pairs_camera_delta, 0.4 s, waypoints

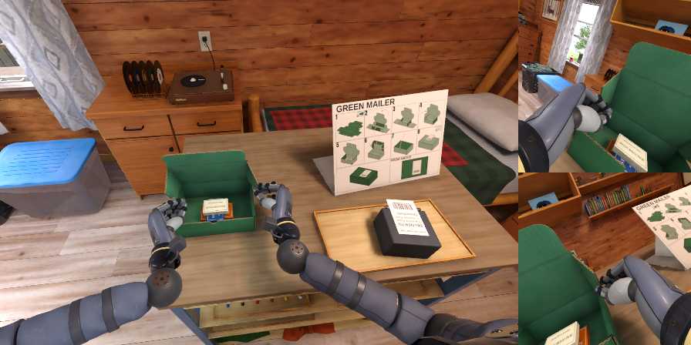R -1 50 674, -66 -24 71, 58 -77 28, 0, tips 22 42 124, 22 56 127, 4 51 124, -12 55 121, -28 52 109. L -210 91 643, 33 -38 87, 83 55 -7, 0, tips 17 -45 122, 22 -54 126, 4 -49 124, -12 -51 121, -21 -53 109. Base. Head -12 46. Camera 632, 0 -70 -72

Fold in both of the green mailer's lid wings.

R: position x=+1 y=+1 z=+0 rotation rx=-0.5 ry=+0.0 rz=-0.5 grip=+2 thumb thumb_x=+0 thumb_y=-4 thumb_z=+0 index index_x=+0 index_y=+5 index_z=+1 middle middle_x=+0 middle_y=+4 middle_z=+0 ring ring_x=+0 ring_y=+4 ring_z=+0 little little_x=+0 little_y=+4 little_z=+0 | L: position x=-1 y=+3 z=+4 rotation rx=-0.5 ry=+0.1 rz=-0.3 thumb thumb_x=-2 thumb_y=+3 thumb_z=+1 index index_x=-1 index_y=+4 index_z=-1 middle middle_x=+0 middle_y=-2 middle_z=+1 ring ring_x=+0 ring_y=+0 ring_z=+0 little little_x=-6 little_y=+1 little_z=+0 | base forward=+0 left=+0 turn_left=+0.0
